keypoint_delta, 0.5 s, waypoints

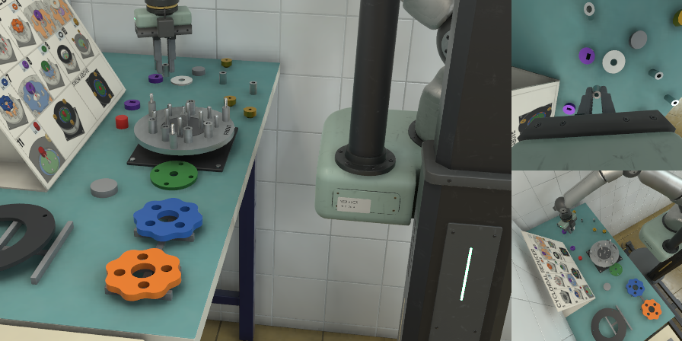R -184 558 1439, 0 100 0, 97 0 25, 14. Camera 614, 0 49 87, 100 -1 0

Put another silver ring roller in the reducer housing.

R504439323513499501486499496
